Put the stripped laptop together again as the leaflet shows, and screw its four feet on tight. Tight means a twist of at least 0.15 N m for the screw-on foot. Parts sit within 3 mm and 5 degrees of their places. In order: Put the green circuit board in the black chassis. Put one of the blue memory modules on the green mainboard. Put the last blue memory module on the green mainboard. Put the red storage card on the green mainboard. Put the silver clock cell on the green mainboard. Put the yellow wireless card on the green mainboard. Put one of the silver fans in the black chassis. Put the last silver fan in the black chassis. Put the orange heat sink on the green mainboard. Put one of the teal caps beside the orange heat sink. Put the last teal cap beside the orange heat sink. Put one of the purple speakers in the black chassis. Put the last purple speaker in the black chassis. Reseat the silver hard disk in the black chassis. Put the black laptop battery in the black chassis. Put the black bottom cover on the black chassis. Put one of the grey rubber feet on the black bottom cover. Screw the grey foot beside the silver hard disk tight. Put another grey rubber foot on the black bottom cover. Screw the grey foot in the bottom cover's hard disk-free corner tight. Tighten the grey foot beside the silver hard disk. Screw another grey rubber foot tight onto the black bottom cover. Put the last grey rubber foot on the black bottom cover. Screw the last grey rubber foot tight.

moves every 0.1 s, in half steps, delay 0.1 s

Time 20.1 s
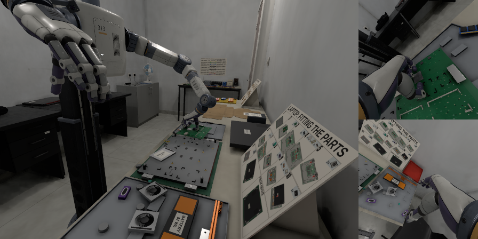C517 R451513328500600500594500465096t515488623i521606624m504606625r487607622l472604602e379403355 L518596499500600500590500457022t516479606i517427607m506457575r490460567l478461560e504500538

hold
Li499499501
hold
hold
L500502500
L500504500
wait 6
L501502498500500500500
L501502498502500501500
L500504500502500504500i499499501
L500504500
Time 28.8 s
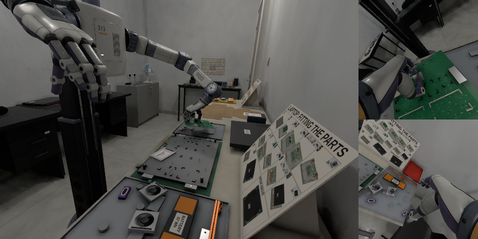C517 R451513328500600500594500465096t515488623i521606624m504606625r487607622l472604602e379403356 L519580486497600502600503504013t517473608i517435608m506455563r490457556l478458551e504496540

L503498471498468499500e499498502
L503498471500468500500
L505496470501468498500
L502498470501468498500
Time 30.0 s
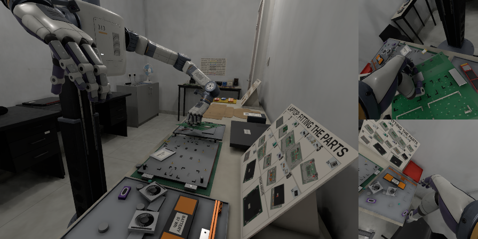C517 R451513328500600500594500465096t515488623i521606624m504606625r487607622l472604602e379403355 L520580468497600502573501568013t516473608i517435609m506455563r490457556l478458551e503497542

L503498471500468500500
L500500472501468498500
L500498472501468498500e504492501
L502498470500468500500
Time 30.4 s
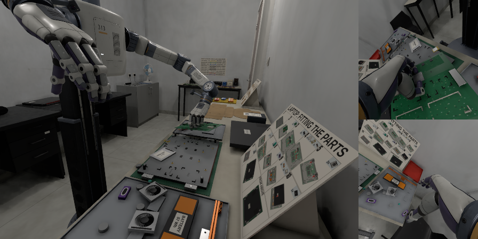C517 R451513328500600500594500465096t515488623i521606624m504606625r487607622l472604602e379403355 L521580462496600502555500584013t516473608i517435609m506455563r490457556l478458551e503497543

L502496470500468500500
L499498473502468501500
L502498473500468500500
L502500470500468500500
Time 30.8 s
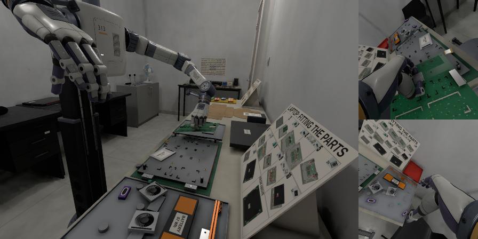C517 R451513328500600500594500465096t515488623i521606624m504606625r487607622l472604602e379403355 L521580456495600502533500594013t516473608i517435609m506455563r490457556l478458551e503496543

L503500471503468500500
L505498470502468501500e510484485
L505500470500468500500
L502502470501468498500
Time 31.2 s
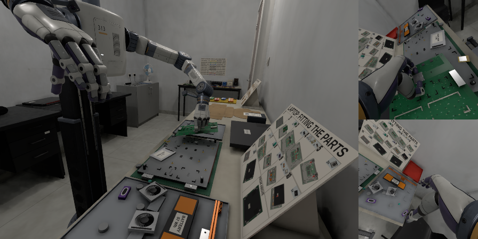C517 R451513328500600500594500465096t515488623i521606624m504606625r487607622l472604602e379403355 L522580450494600501510500599013t516473608i517435609m506455563r490457556l478458551e505493540

L500500472503468500500
L503496471502468501500
L500498472502468501500
L502498470500466500500e512486473
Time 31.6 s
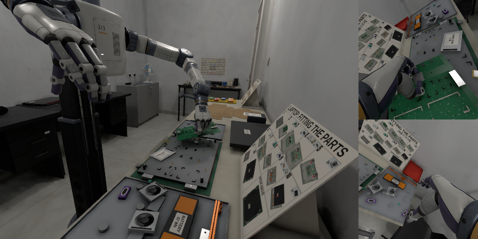C517 R451513328500600500594500465096t515488623i521606624m504606625r487607622l472604602e379403355 L522580444494600501487498599013t516473608i517435609m506455563r490457556l478458551e507490535

L502500470500468500500t502483490i503515494
L505500470502468501500
L503504471502466501500
L503502469499466502500
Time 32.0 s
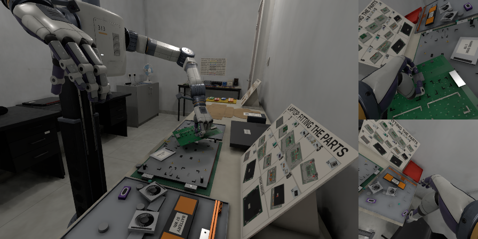C517 R451513328500600500594500465096t515488623i521606624m504606625r487607622l472604602e379403355 L523580437493600500464498593012t516472607i518435610m506455563r490457556l478458551e508493532

L503504471499468502500t502485492i502516491
L503506471502468501500
L503506471502466501500
L503506471500466500500
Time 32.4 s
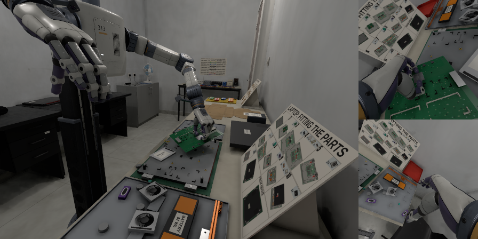C517 R451513328500600500594500465096t515488623i521606624m504606625r487607622l472604602e379403355 L524582431492600498443497582012t517472607i518434610m506455563r490457556l478458551e506501528

L502506470499468502500e495528469
L502508470499468502500
L503506469500468500500
L502510467502468501500
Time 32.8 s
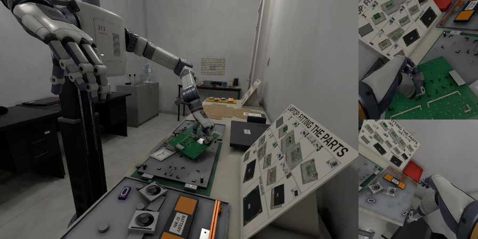C517 R451513328500600500594500465096t515488623i521606624m504606625r487607622l472604602e379403356 L524583425492600495425497566012t517472607i518434610m506455563r490457556l478458551e504508521

L503510469502468501500
L500512472500468500500
L501516477500472500500
L500520484500476500500
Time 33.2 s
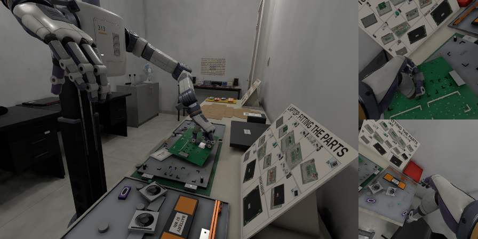C517 R451513328500600500594500465096t515488623i521606624m504606625r487607622l472604602e379403356 L525586418493600493412497547012t518472607i518434610m506455563r490457556l478458551e502514513

L498518490500480500500e492512475
L497512495500486500500
L500504497
hold
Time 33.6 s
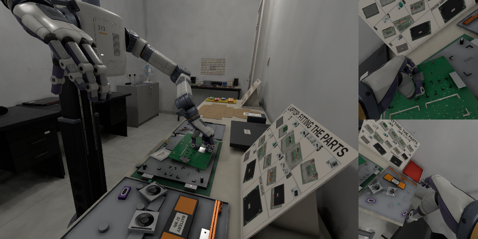C517 R451513328500600500594500465096t515488623i521606624m504606625r487607622l472604602e379403355 L525589416493599492407496536012t516472607i518434610m506455563r490457556l478458551e500516509

hold
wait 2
L502498501496498502500
L502498501487496502500
L502498504482496503500
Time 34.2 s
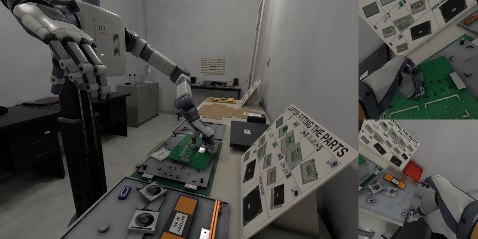C517 R451513328500600500594500465096t515488623i521606624m504606625r487607622l472604602e379403355 L525589416493599490406497535012t516472607i518434610m506455563r490457556l478458551e500516511

L500498506479496503500t503486493i502517490
L502498504481496504500
L500500503482496503500
L502498501486498501500
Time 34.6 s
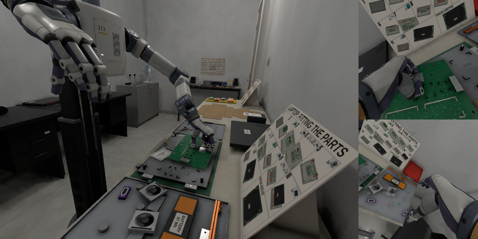C517 R451513328500600500594500465096t515488623i521606624m504606625r487607622l472604602e379403355 L525589417491597476406499533012t514472607i517435610m506455563r490457556l478458551e498519517

L500496503490498502500
Lt505485493
hold
hold
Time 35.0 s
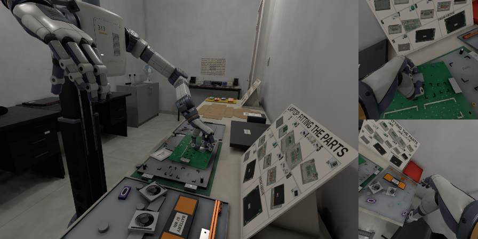C517 R451513328500600500594500465096t515488623i521606624m504606625r487607622l472604602e379403355 L525588417490595470405500532012t514472607i517435610m506455563r490457556l478458551e497520519

L501502498503502500500
L501502498506506500500
L500502497508508499500
L498504499510510498500
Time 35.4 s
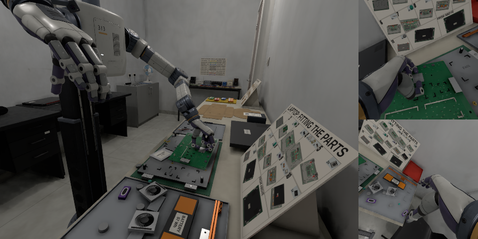C517 R451513328500600500594500465096t515488623i521606624m504606625r487607622l472604602e379403355 L525589417490596473406500535012t515473607i517435610m506455563r490457556l478458551e498519518

L498504499513510498500
L500504497513508498500
L500504497510506498500
L498504496510502498500
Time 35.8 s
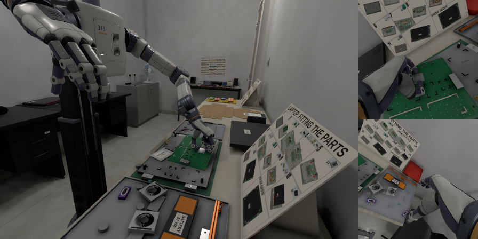C517 R451513328500600500594500465096t515488623i521606624m504606625r487607622l472604602e379403355 L524590417490598482409498542013t517473608i517435609m506455563r490457556l478458551e500517515

hold
L498500499506500500500
Le505492494
hold
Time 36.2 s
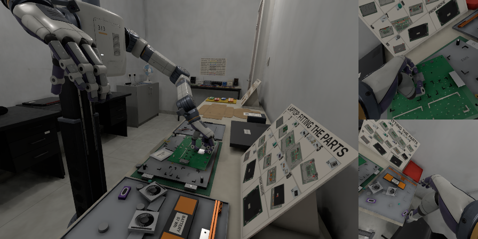C517 R451513328500600500594500465096t515488623i521606624m504606625r487607622l472604602e379403355 L524591416491599486409497542013t517473608i517435609m506455563r490457556l478458551e500516513

hold
hold
L500500500501498498500
L501504498504498498500
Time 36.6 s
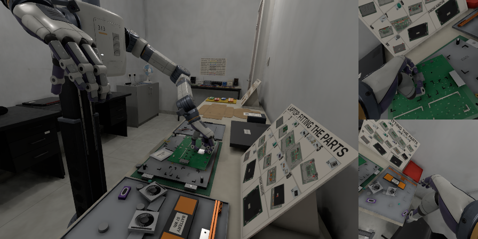C517 R451513328500600500594500465096t515488623i521606624m504606625r487607622l472604602e379403355 L524591416491599487409498542013t517473608i517436609m506455563r490457556l478458551e500516513

L500506497507500498500
L500506497510500498500
L498504496510500498500
L498504496507500498500
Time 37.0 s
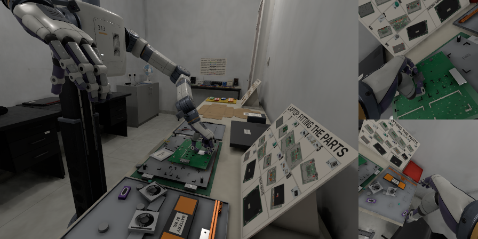C517 R451513328500600500594500465096t515488623i521606624m504606625r487607622l472604602e379403355 L524592416493599493409497542013t518473608i517436609m506455563r490457556l478458551e500516509

L498502499504500498500
L499502502
L499502502
L500504500
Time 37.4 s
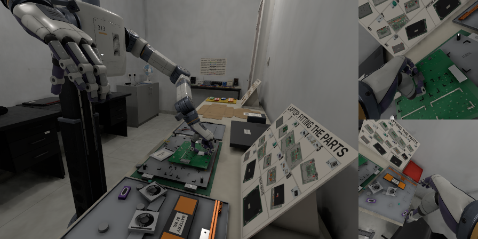C517 R451513328500600500594500465096t515488623i521606624m504606625r487607622l472604602e379403355 L524593416494600494409497542013t519473608i517436609m506455563r490457556l478458551e500516508

hold
L500498500
hold
hold
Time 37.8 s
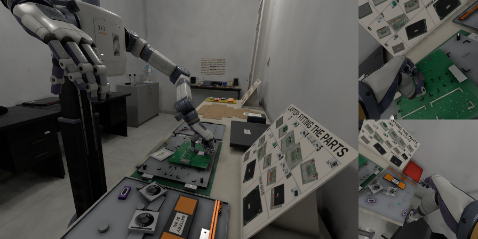C517 R451513328500600500594500465096t515488623i521606624m504606625r487607622l472604602e379403355 L524592416494600494409497542013t519473608i517436609m506455563r490457556l478458551e500516508

hold
hold
hold
hold
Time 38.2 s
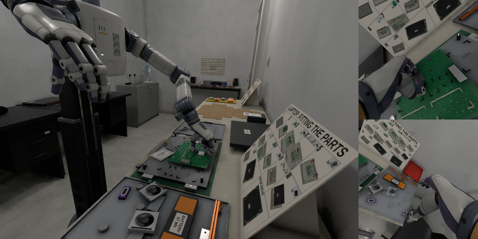C517 R451513328500600500594500465096t515488623i521606624m504606625r487607622l472604602e379403355 L524592416494600494409497542013t519473608i517436609m506455563r490457556l478458551e500516508

L500498503502496501500
L500498503500494503500
L500498503500494503500
L500500503500494503500t500483491i503515493
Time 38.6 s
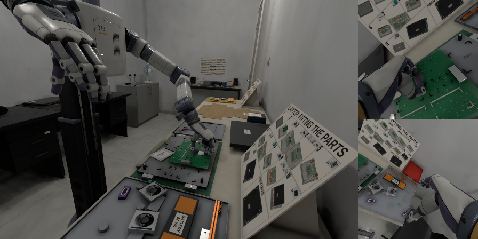C517 R451513328500600500594500465096t515488623i521606624m504606625r487607622l472604602e379403355 L524592416493600494408495539013t519473608i517436609m506455563r490457556l478458551e500517508

hold
L498500499
L498502499
L500502500
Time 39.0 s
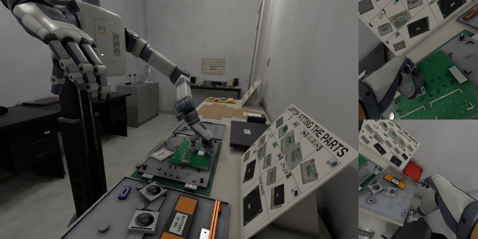C517 R451513328500600500594500465096t515488623i521606624m504606625r487607622l472604602e379403355 L524593416492600494407495537013t519473608i518436609m506455563r490457556l478458551e500517508

L500504500
L500504500
L500504500
L500502500
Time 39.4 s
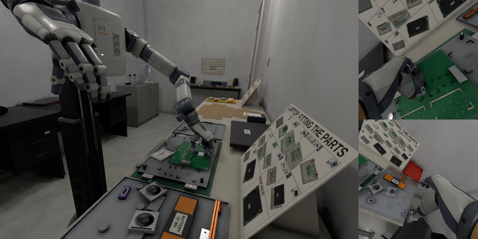C517 R451513328500600500594500465096t515488623i521606624m504606625r487607622l472604602e379403355 L524594416492600494407495537013t519473608i518436609m506455563r490457556l478458551e499517508

L498504499
L498504499
L500502500
L501502498
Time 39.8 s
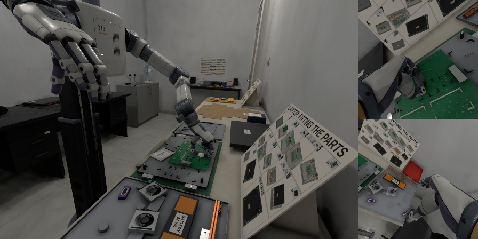C517 R451513328500600500594500465096t515488623i521606624m504606625r487607622l472604602e379403355 L524595416492600494407495537012t519473608i518436609m506455563r490457556l478458551e499518507

L501504498
L498504499t499484491i503515491
L500498500
hold
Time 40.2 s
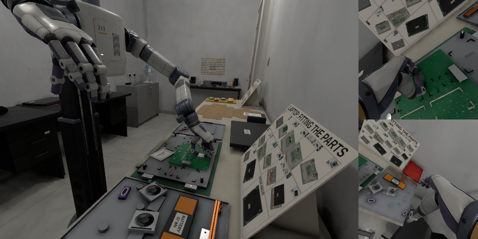C517 R451513328500600500594500465096t515488623i521606624m504606625r487607622l472604602e379403355 L524595417492600494407495537012t519473607i519435609m506455563r490457556l478458551e499518507

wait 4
L500500497t499487494i501513493
Lt499495498i500505498
Lt500501500i500499500
Lt500503500i500497500
Lt500505500i500494500
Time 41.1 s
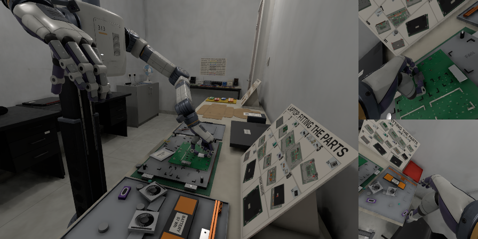C517 R451513328500600500594500465096t515488623i521606624m504606625r487607622l472604602e379403355 L524595416492600494407495537013t519473608i519435609m506455563r490457556l478458551e499518507

Lt499506499i499492499m500501505r500502503l500500502
Lt498503499i498495499m500500506r500502506l500501503
Li498498499m500500506r500501504
Lm500500506r500500503l501502505
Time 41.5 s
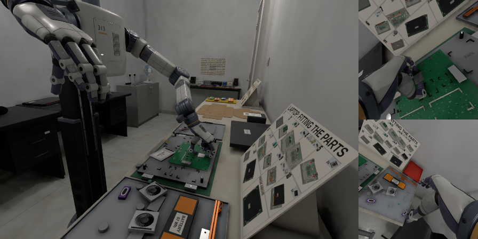C517 R451513328500600500594500465096t515488623i521606624m504606625r487607622l472604602e379403355 L524595416492600494407495537022t518479607i518428609m506456568r490459560l478459554e499518507

Lm500501505r500500502l500501503
Ll500500503
Lr500500502l500500502
Lm500500501r500500502
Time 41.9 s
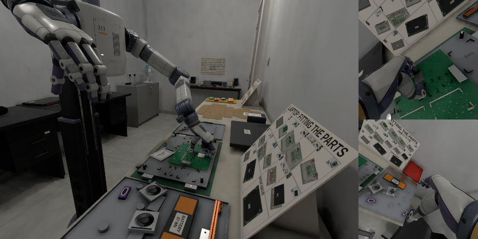C517 R451513328500600500594500465096t515488623i521606624m504606625r487607622l472604602e379403355 L524595416492600494407495537022t517479607i517428608m506457574r490459564l478460558e499518507

Lr500500502
Lr500500502l501500501
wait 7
L497486500t500498500i500502499
L492472504501502498500t500496499i500505498m500500498r500500499l500500499
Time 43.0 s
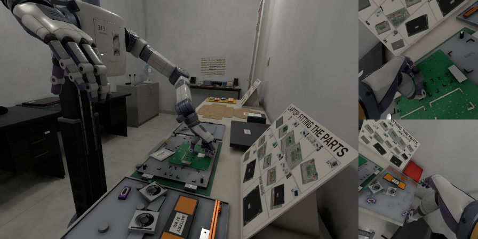C517 R451513328500600500594500465096t515488623i521606624m504606625r487607622l472604602e379403355 L524594416492600494407495537021t517479607i517428608m506457574r490459565l479460559e499518508

L477472512501506498500t500498499i500502499m500499500r500501500l500501500
L462480520503510497500t500494498i501505498m500500498r500500498l500500498
L450490525503512497500t500497501i500502501m500500501r500500501l500500501
L445496524501516496500i500504501l500500501e500498528
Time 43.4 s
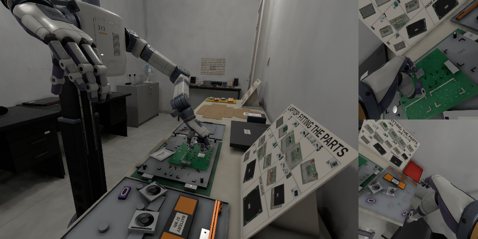C517 R451513328500600500594500465096t515488623i521606624m504606625r487607622l472604602e379403355 L517589420494600496410496543013t517473605i518433606m506457573r490460564l479461558e500517513

L438500526504518495500t500498501
L438498526504516495500t500497500i500505500
L437500528504516495500t500497500
L439502529502516494500t501497500i501504500e496504526
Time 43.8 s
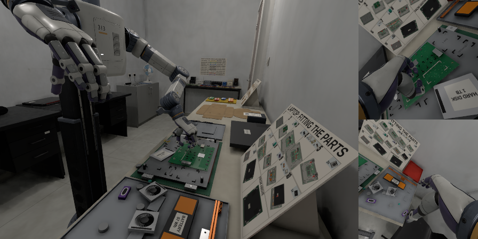C517 R451513328500600500594500465096t515488623i521606624m504606625r487607622l472604602e379403355 L504589425497600499415499553008t517470607i518437608m506457574r490460566l479461560e499518519

L440506528502516494500t500497500
L447510526503514497500t500497500i500503500
L459522520t500497500
L470532517500504500500t500501499
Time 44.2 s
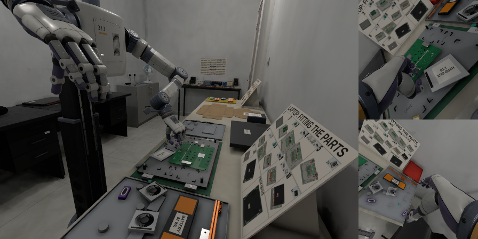C517 R451513328500600500594500465096t515488623i521606624m504606625r487607622l472604602e379403355 L493591431500600500421500561003t517467607i518441608m506457574r490460566l479461560e497520523

L485532508t501496498i501505498m500500499r500500499l500500498
L497526503t500500499i500502499m500499500r500501500l500500499
L501514498t501495498i501504498m500500498r500500498l500500498
Lt500500501i500498501m500500501r500500501l500500501
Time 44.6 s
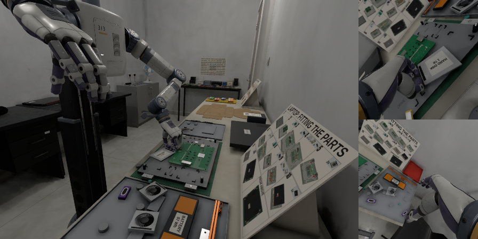C517 R451513328500600500594500465096t515488623i521606624m504606625r487607622l472604602e379403355 L491597432500600500421500562000t518465605i519444606m506456573r490460565l479461558e495522524

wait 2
Li499497501
hold
Li499497501
L502498501
L500498500e505494494
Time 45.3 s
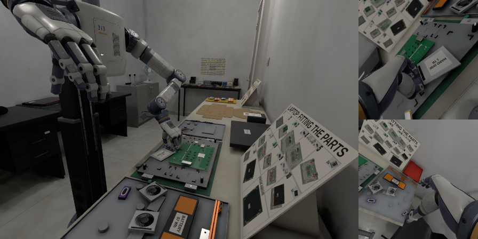C517 R451513328500600500594500465096t515488623i521606624m504606625r487607622l472604602e379403355 L491597432501600500421500562001t518465606i518441607m506456574r490460566l478461559e495522524

L497498497i499498501
L494498495
L492498494
L491498492i500501500
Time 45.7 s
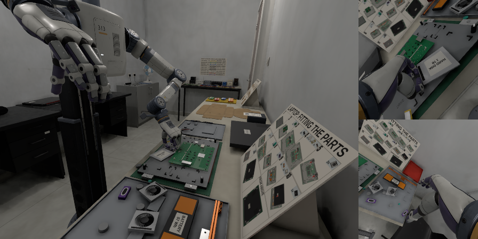C517 R451513328500600500594500465096t515488623i521606624m504606625r487607622l472604602e379403355 L490596431501600500421500562002t518465606i518440608m506456574r490460566l478461559e495522522

L491500492
L491500492
L492500494
L493502496
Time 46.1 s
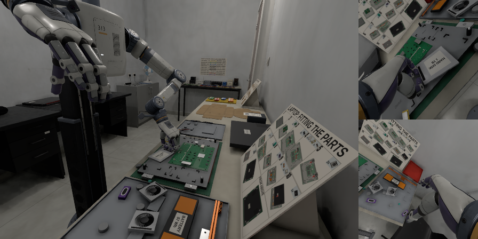C517 R451513328500600500594500465096t515488623i521606624m504606625r487607622l472604602e379403355 L488596430500600500421500562002t518465606i518441608m506456574r490460566l478461559e495523521

L493502496
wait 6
Li500501499
hold
L502490501t500501500i500499499
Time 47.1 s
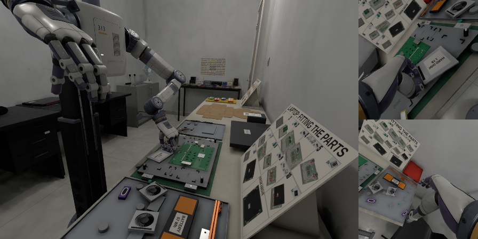C517 R451513328500600500594500465096t515488623i521606624m504606625r487607622l472604602e379403355 L487596429500600500421500562001t518465606i518441608m506456574r490460566l478461559e494523520

L503468505i500499500
L505446512t500504500i500496500
L511432525e522462527
L518440544502504501500t500504500i499496500
